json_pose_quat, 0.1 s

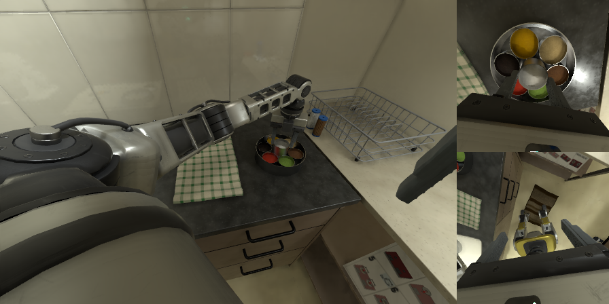R 276 -50 1238, 0 0 -100, 0 -100 0, 110. L 591 277 948, 0 0 -100, 46 -89 0, 58. Base. Head 46 43. Camera 98 59 1364, 51 52 -68, 72 -70 0
{"right": {"position": [0.276, -0.050, 1.238], "rotation": [0.000, -1.000, 0.000, 0.000], "gripper": 0.110}, "left": {"position": [0.591, 0.277, 0.948], "rotation": [0.000, -0.971, -0.239, -0.001], "gripper": 0.058}, "base": [0.000, 0.000, 0.000], "head": [0.800, 0.752]}

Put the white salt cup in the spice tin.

{"left": {"position": [0.591, 0.276, 0.943], "gripper": 0.055}}
